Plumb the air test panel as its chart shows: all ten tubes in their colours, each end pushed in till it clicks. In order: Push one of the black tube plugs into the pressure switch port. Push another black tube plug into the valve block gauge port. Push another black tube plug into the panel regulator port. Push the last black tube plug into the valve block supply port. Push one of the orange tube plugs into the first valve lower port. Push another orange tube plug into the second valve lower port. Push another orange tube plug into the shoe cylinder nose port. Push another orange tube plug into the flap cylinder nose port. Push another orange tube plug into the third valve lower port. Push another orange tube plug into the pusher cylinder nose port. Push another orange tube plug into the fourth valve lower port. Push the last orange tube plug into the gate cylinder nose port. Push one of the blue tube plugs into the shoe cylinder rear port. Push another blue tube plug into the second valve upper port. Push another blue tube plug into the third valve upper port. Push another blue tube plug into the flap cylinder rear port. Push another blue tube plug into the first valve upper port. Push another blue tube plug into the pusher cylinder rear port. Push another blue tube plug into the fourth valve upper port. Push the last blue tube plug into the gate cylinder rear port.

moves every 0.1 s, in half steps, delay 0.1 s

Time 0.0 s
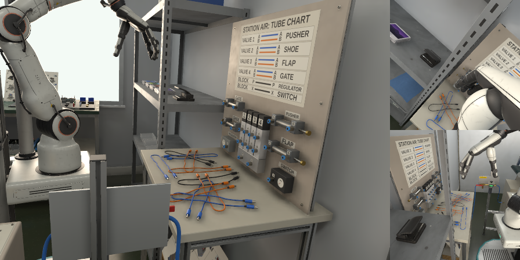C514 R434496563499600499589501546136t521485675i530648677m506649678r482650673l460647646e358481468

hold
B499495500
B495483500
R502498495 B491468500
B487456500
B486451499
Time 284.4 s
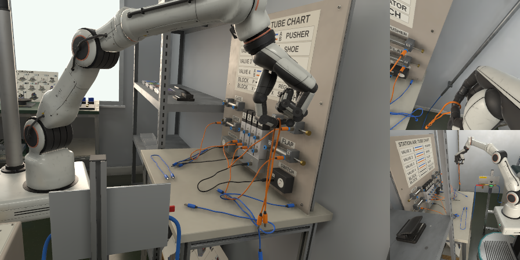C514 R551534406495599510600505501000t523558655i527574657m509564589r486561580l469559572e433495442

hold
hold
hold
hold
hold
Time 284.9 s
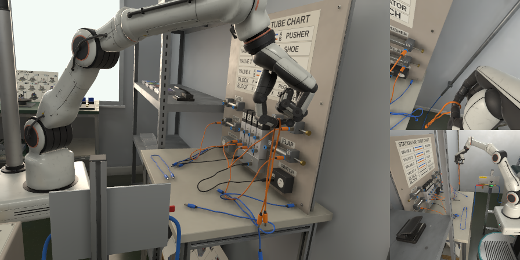C514 R551534406495599510600505501000t523558655i527574657m509564589r486561580l469559572e433495442

hold
R486494508
R473492514
R461486521
R450486526
R434484536
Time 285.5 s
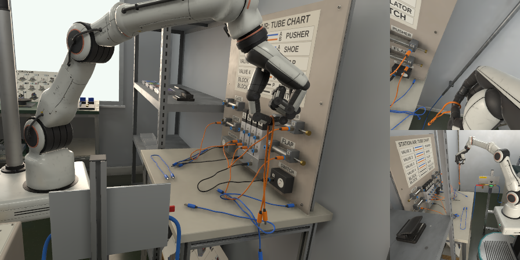C514 R545532409495599510600505501000t523558655i527574657m509564589r486561580l469559572e424488446

R425482546
R425482550
R428486553
R433490560
R437494565
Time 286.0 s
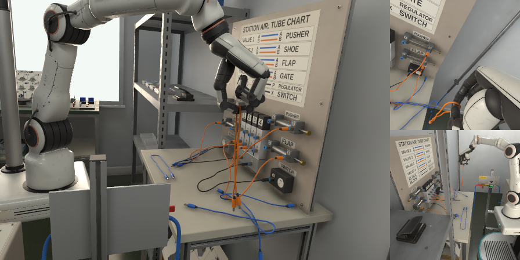C514 R526529422496599509600504501000t523558655i527574657m509564589r486561580l469559572e402477459

R441498570
R448500576
R455502579
R461504583
R464506586503500501500
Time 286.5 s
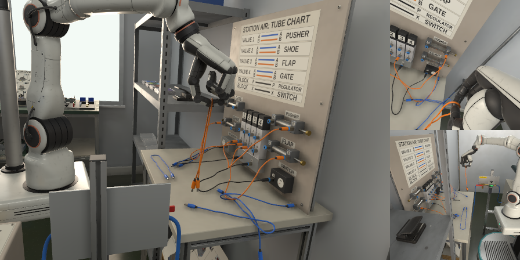C514 R511529442496599509600504501000t523558655i527574657m509564589r486561580l469559572e383475469

R471506586
R477504590
R482504593
R486502593
R492500591
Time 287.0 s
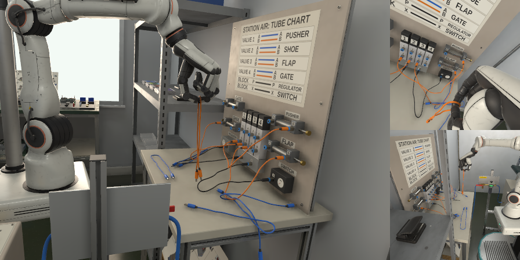C514 R504531467496599509600504500000t523558655i527574657m509564589r486561580l469559572e371476470

R496500591503498501500
R500504590
R502512589
R505522586
R505536581
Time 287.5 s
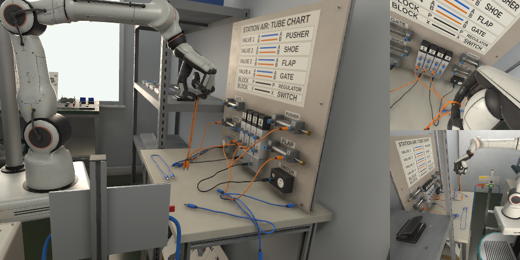C514 R504532489495599509600505501000t523558655i527574657m509564589r486561580l469559572e371476468

R507548574
R504560556
R498570535
R494566507
R492556484
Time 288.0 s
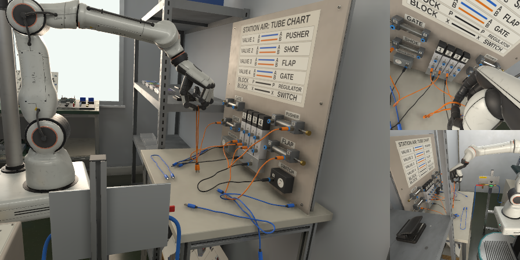C514 R504547507494599509600506501000t523558655i527574657m509564589r486561580l469559572e376475466

R493542475
R494528479
R496512489
R499502496
hold
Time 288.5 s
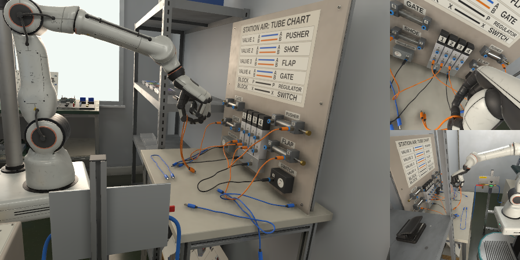C514 R503557503495599510600505501000t523558655i527574657m509564589r486561580l469559572e374476466

hold
hold
hold
hold
R501500497
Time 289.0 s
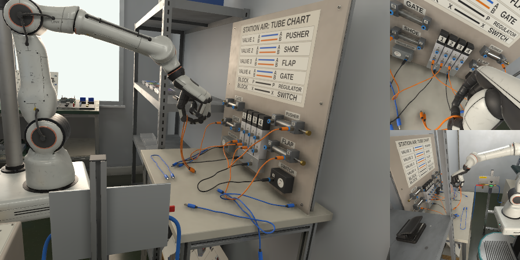C514 R503557503495599510600505501000t523558655i527574657m509564589r486561580l469559572e374476466

hold
hold
hold
R497506493501500508500
R494514485501502519500
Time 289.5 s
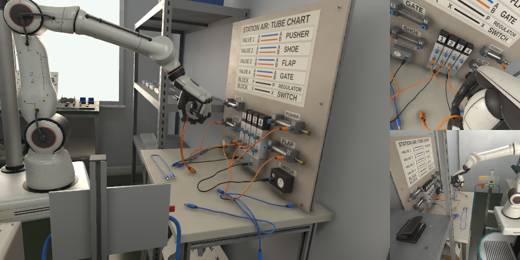C514 R503558502493599510600507501000t523558655i527574657m509564589r486561580l469559572e375475467

R491524476501510530500
R488532468502518538500
R484542459505528541500
R481550451505536541500
R479554446505540530500
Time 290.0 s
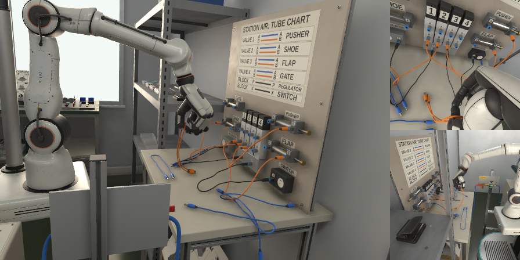C514 R498566495466593517592536485000t523558655i527574657m509564589r486561580l469559572e386475469

R481554445505542518500
R480552448501542508500
R481554450499542503500
R481554450498542501500
R481554450498540501500
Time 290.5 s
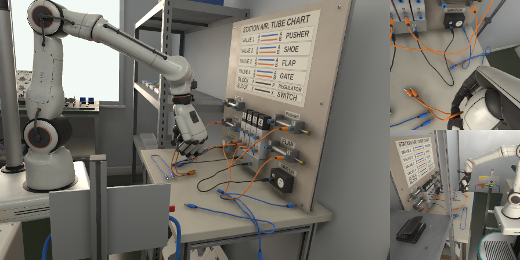C514 R493582480466587536572549450000t523558655i527574657m509564589r486561580l469559572e390475469

R481556450497540499500
R483554449497540499500
R482552447497536499500
R482552447497530499500
R483552444497518499500
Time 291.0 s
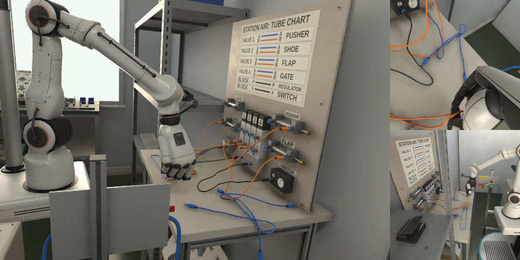C514 R489597466481587546550549429000t523558655i527574657m509564589r486561580l469559572e390475468

R483548444
R483538449
R485530456
R490520469
R492512479
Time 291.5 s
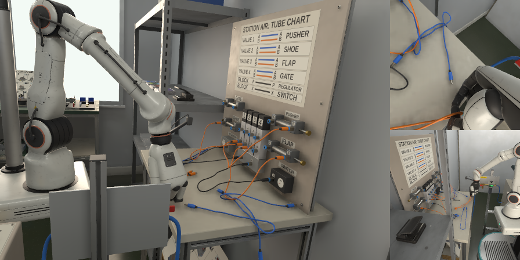C514 R485607454482587546549549427000t523558655i527574657m509564589r486561580l469559572e394476466

R494506490
R499502496498500501500
hold
hold
R498498501t502506497
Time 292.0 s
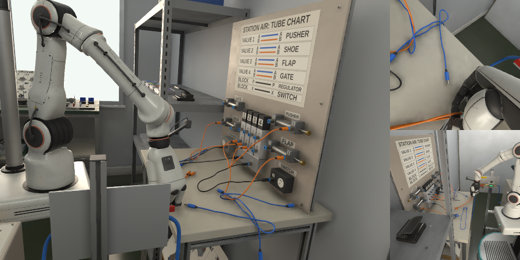C514 R485608452482587546549548427000t523558655i527574657m509564589r486561580l469559572e394476466

R498496501t501502498i500499498m500500503r500499502l501499502
Rt501493499i499508499m500499506r500497509l501497508
R500496500t501487501i498514500m499498513r500498507l501498507
R500494500i498513501m499499507r500498510l501498509
R498492501t500493501m500500503
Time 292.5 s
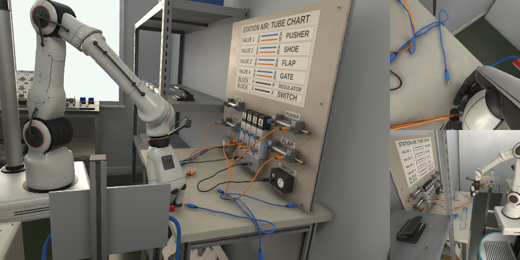C514 R485607452482587545549548427006t524547655i525587656m509562600r486558589l470556581e394476466

R496482501t500498499m500500503r500499504
R496470501t500499499m500500503r500500502l500500501
R494460500m500500503
R494456500m500500503
R494456502
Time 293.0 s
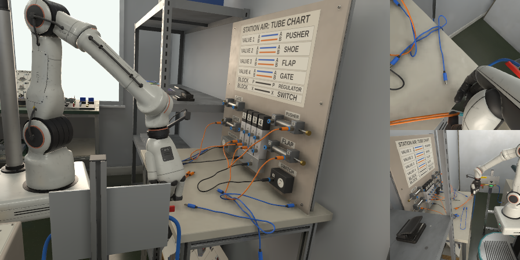C514 R483599453483587545549548427010t524544654i525589657m509562604r486557594l470555585e387475468

R494456502
R496474501
hold
R500500500
hold
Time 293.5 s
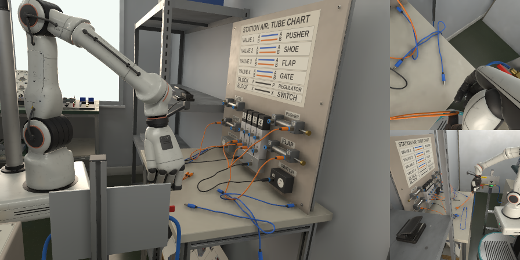C514 R483593453482587545549548427010t524544654i525589657m509561605r486557594l470555585e384475469

hold
hold
hold
hold
hold
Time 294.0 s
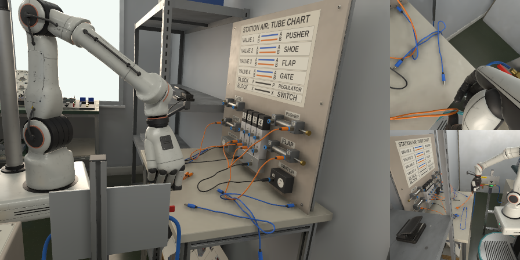C514 R483593453482587545549548427010t524544654i525589657m509561605r486557594l470555585e384475469

hold
R504512511514500510500
R507526523526500518500
R510532526532500522500
R508528527534500521500
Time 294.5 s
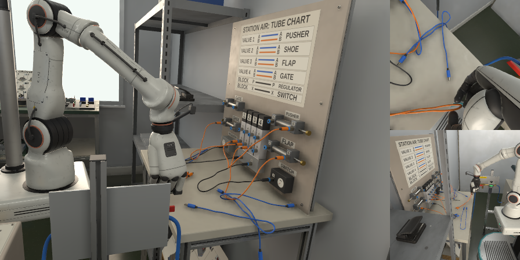C514 R484597458473576558542564436010t524544654i525589657m509561605r486557594l470555585e396476465

R507528525534500521500
R506526528531500520500
R503502529519500512500
R496478529
R494464528
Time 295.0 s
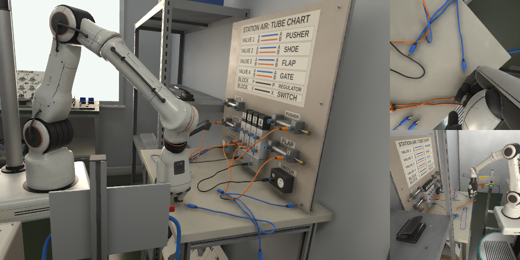C514 R484598466463558573532581451010t524544654i525589657m509561605r486557594l470555585e409479460

R494466528
R498480516
R500494504
hold
hold
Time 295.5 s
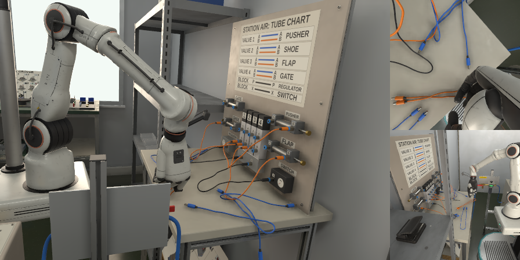C514 R484594470463558573532581451010t524544654i525589657m509561605r486557594l470555585e406478462

R500476506497498499500
R502456516492496495500
R508464548479488484500
R512490581468482473500
R513508602466478468500
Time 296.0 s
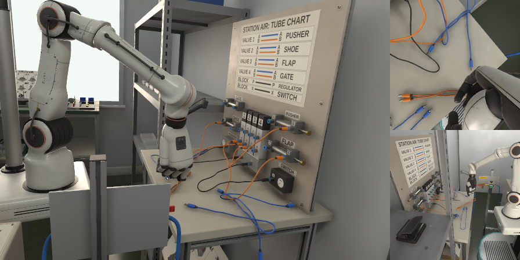C514 R486589479465572560545569443010t524544654i525589657m509561605r486557594l470555585e395476467

R509522602470480466500
R507532596475478462500
R504536584481476460500
R501540564488482468500
R499544541497490480500
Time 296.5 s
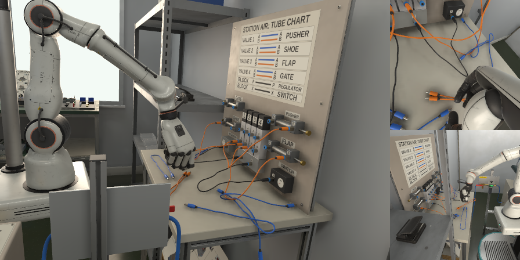C514 R488598501482592535574536443010t524544654i525589657m509561605r486557594l470555585e386475469

R496540519500494489500
R496530506502498495500
R498514501
R499506498
hold
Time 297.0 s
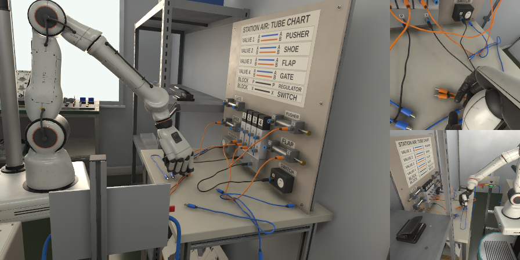C514 R488605504485593535577533446010t524544654i525589657m509561605r486557594l470555585e388475470

hold
hold
R504500499
R508502499
R510504498
R507506497
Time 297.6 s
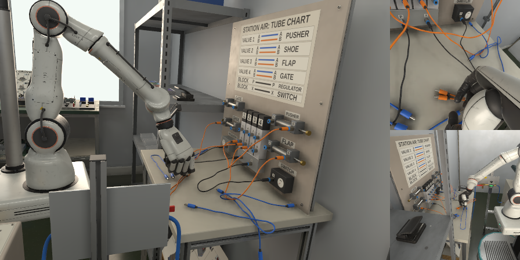C514 R490606504485592535577533445010t524544654i525589657m509561605r486557594l470555585e390475471

R507504497
R510502498
R510502498
R508504499
R504506500
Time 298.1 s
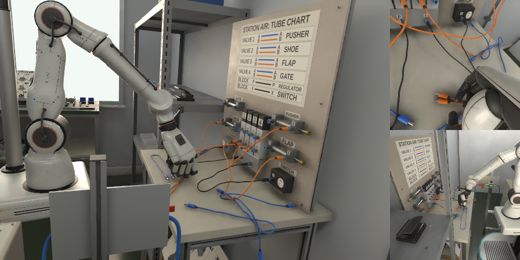C514 R492607503485592535577533446010t524544654i525589657m509561605r486557594l470555585e393475472

R500508500
R497510499
R499510498
R500508500
R500508500
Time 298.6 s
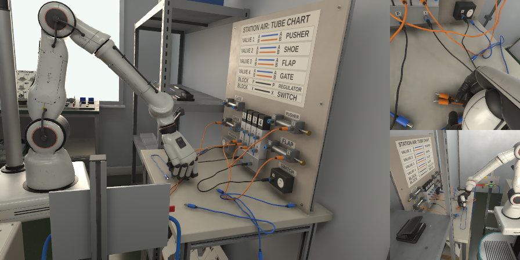C514 R492610503485592535577533445010t524544654i525589657m509561605r486557594l470555585e395476472

R499508498
R497510499498500501500
R498498501500500500500
hold
Ri500501501
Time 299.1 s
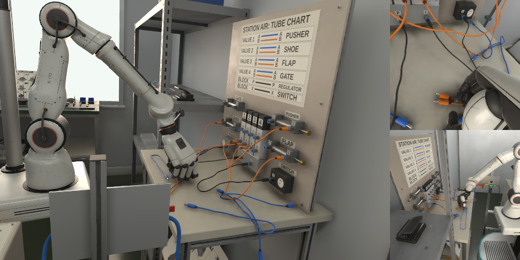C514 R493610503486593535577532445010t524544654i525589656m509562605r486557594l470555585e395476472

hold
hold
hold
R500500500
R503502501
R510502503i499501500
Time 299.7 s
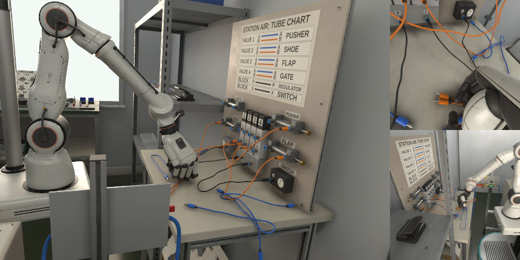C514 R493610503486593535577532445010t524544654i525589656m509562605r486557594l470555585e396476472

R522502507i499502501
R531502509
R534502511
R532502511
R533500513
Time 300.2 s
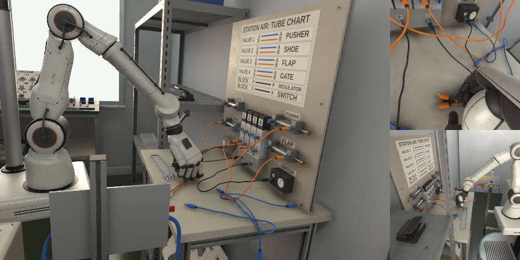C514 R500610506486593535577533445009t524544654i525588656m509562605r486557594l470555585e403477474

R527502509i499503502
R515502505500500500500
hold
Ri499504502
hold
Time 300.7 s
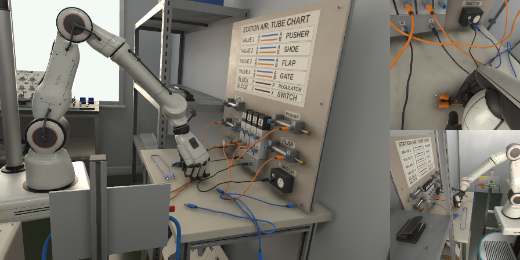C514 R504610507486593534577532445009t524544654i525588656m509562605r486557594l470555585e406478475

hold
Ri499504502
R499500498
R492484497
R485466495i499504502
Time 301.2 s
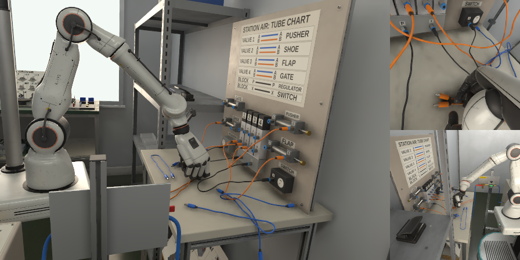C514 R504610507486593535577532445010t524544654i525589657m509562605r486557594l470555585e405478475

R488468496i500501500
R495486498i500498498
Ri501497498
hold
hold
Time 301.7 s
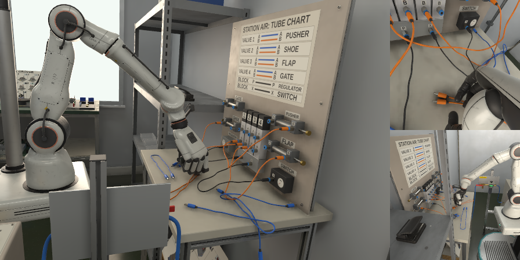C514 R502605507486593535577533445010t524544654i525590657m509562605r486557594l470555585e401477474

R502502512496496491500
R506506528492492479500
R507508536490490474500
R508508538492490473500
R507508536494490472500
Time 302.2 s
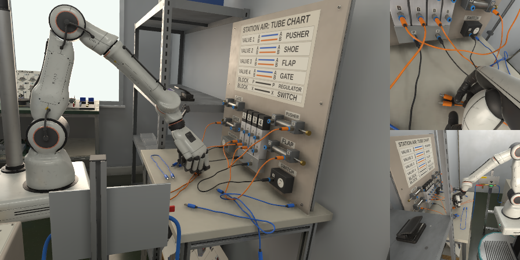C514 R504607511495595529583520448010t524544654i525590656m509562605r486557594l470555585e400477475

R506508532493490477500
R505508530494492479500
R503510518497496486500
R500512506
R499512498502500499500
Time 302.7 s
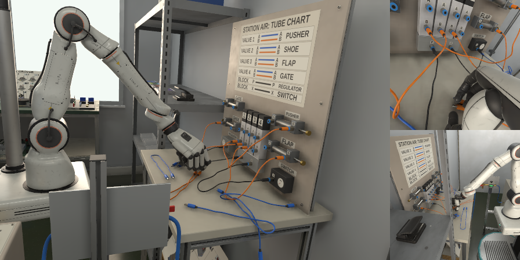C514 R507609519512596524589500455010t524544654i525590656m509562605r486557594l470555585e402477478

R497510499
R492508501
R484510502i499500501
R472510504
R460508509i499501502
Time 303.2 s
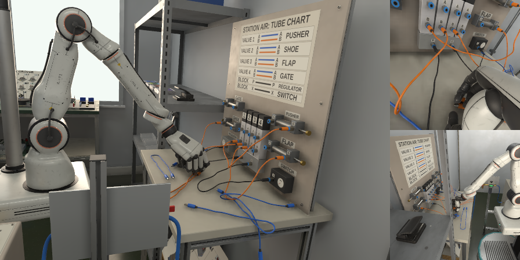C514 R505612520513596524589500455009t524544654i525588655m509562605r486557594l470555585e401477479

R456506508
R460504507i499501501
R479484495
R499466485i500500499
R506474487
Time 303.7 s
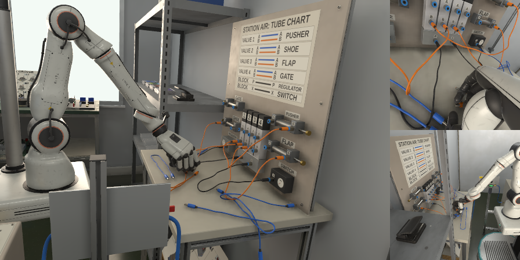C514 R497610520513596524589499454010t524544654i524590657m509562605r486557594l470555585e395476475

R504490494
hold
hold
hold
R501502487500496500500t500497500i500503500
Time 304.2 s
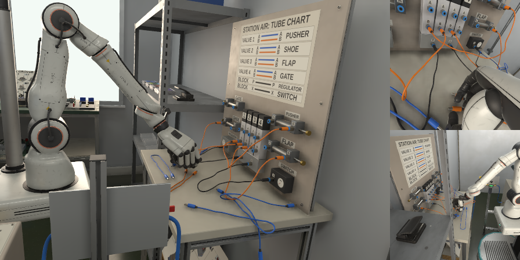C514 R498607519512596524589500455010t524544654i525589656m509562605r486557594l470555585e394476475

R503506473500492500500t500495500i500505500
R503506469501490497500
R502504471501490497500i499502500
R501502480
hold
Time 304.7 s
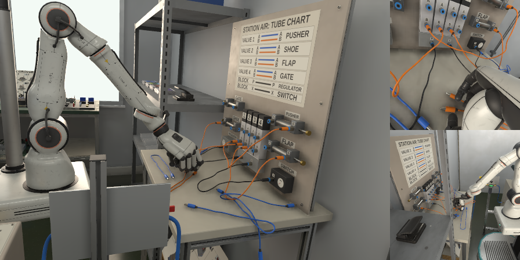C514 R498609513511596526592500462017t524539654i524594656m509562605r486557594l470555585e393475473

hold
hold
R499500503t500505500i500495500
R500502504t500504499i500498499r500500499l500500499
R500506506498500501500t500503500i500498500r500499500l501500500
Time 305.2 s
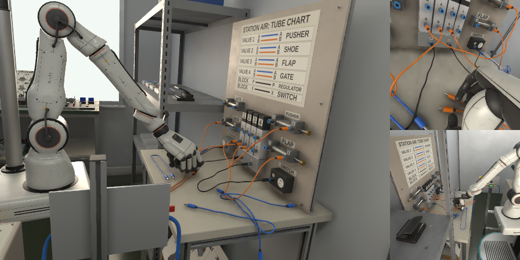C514 R498609513511596526592500461014t524542654i524592657m509562605r486557594l470555585e393476473

R501506508t500499500i500499500
R500506506t500501499i500497499m500500498r500500498l500500499
R498504501t500500501i500498500m500500501r500501500l500500501
R497502499t500500501i500499500m500500501l500500501
R493500498t500502499i500497499m500500499r500500499l500500499
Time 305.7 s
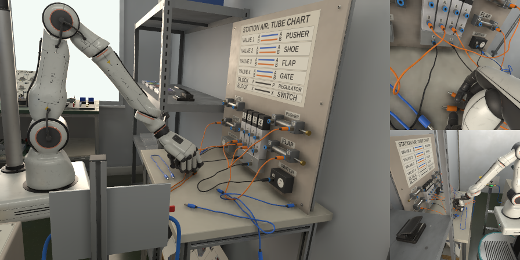C514 R499611515511596525592500461011t524543654i525590656m509561605r486557593l470555585e395476474

R489500500t500501500i500499500m500501500r500499500l501500500
R489500500t500502499i500497499m500500499r500500499l500500499
R489500500t500500501i500500501m500500502r500500501l500500501
R489502500
R489502500
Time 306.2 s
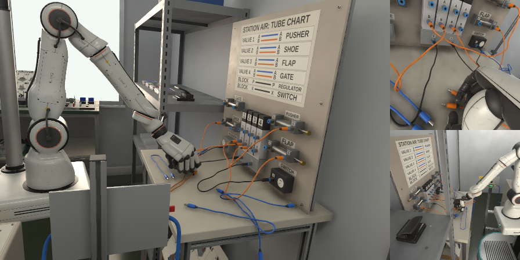C514 R496611515511596525592500461009t524544654i525588656m509561605r486557593l470555584e393476474

R489504500
R490504502
R490502502
R491502499
R495504498
